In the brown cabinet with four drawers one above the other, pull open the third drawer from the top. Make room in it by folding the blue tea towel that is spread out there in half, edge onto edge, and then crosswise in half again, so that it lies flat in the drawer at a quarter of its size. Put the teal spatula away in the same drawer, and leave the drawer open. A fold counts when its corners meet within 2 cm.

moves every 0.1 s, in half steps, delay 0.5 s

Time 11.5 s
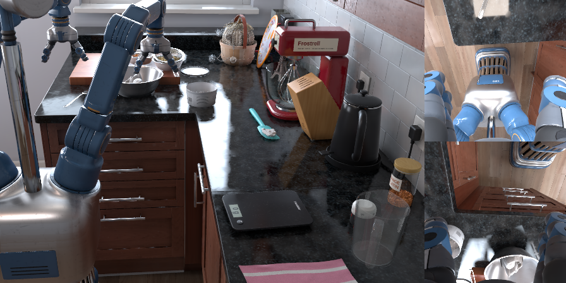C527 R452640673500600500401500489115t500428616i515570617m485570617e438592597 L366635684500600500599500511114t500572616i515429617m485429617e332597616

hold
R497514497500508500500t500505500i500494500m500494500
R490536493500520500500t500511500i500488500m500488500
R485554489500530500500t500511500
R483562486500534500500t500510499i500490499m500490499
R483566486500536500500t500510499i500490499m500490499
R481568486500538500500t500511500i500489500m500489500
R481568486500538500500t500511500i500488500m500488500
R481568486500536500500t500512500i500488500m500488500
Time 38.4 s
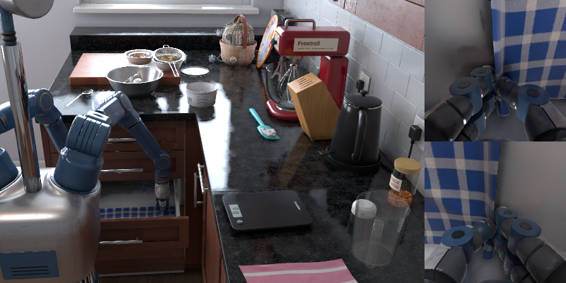C527 R454796683501600495489505599000t500488616i517506619m484506618e414678667 L365796672501600495511495401000t500512615i516492620m485492619e344670655

R501452484500500500500 L509452486498504499500t500502500i500497500m500497500
R502438480501504496500 L516454482497512501500t500508500i500492500m500492500
R503426478504508493500e506416494 L525462479497524501500t500509500i500491500m500491500
R503414476511510491500e515394484 L533470481498532499500
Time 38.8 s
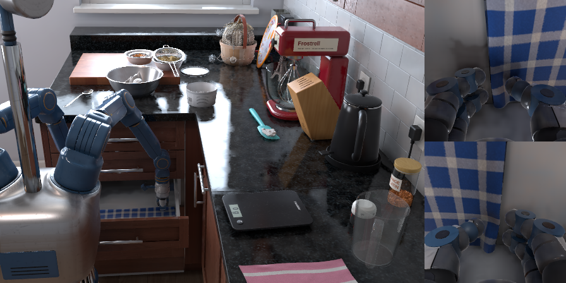C527 R454795685500600501489499599024t500475616i515522617m485521617e417675667 L365795674500600501511501401023t500524616i515478618m485479618e347668654

R503404471514514490500e514388475 L537478482500534500500
R502402467514516488500e492396470 L537482482500536500500e513488493
R504402468515516486500e461412471 L539482483500536500500
R503402470515516486500e442422470 L536482484500536500500
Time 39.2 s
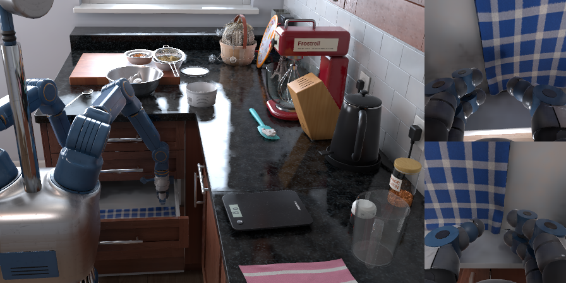C527 R454783681502600503491498600025t500475616i515523617m485522617e417664668 L368786671500600500504500400030t500527616i515475617m485475617e350659653

R504400472514516488500e442424463 L536482484500536500500
R508400475514516490500 L536482484500536500500
R510398480511518491500 L536482484500536500500
R513398485509520492500 L538486485500536500500
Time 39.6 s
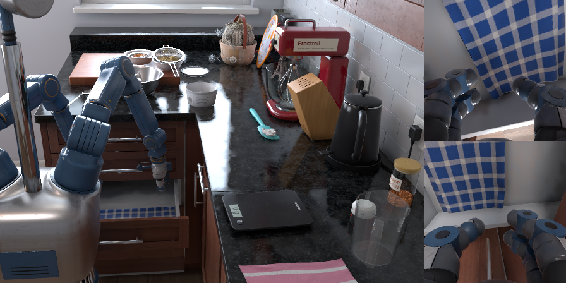C527 R455762675512599512501487599025t500475616i515523617m485522617e418641663 L376781667500600500478500403041t500533616i515469617m485469617e353654651

R516400490506520495500 L538492486500536500500
R516406495503520497500 L534502492500534500500
R519410500503520499500 L533506495500530500500
R521408500502522501500 L535512496498530499500
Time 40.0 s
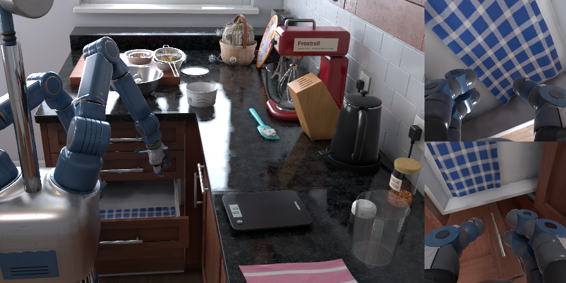C527 R456740669522595520512476596025t500475616i515523617m485522617e407623654 L384777663500600500452500412042t500533616i515469617m485469617e356652649

R525400501502524501500 L537516497500534500500
R523398501499524502500 L538516499500536500500
R521398500499524504500 L538516499500536500500
R527400500499524504500 L536518499500536500500
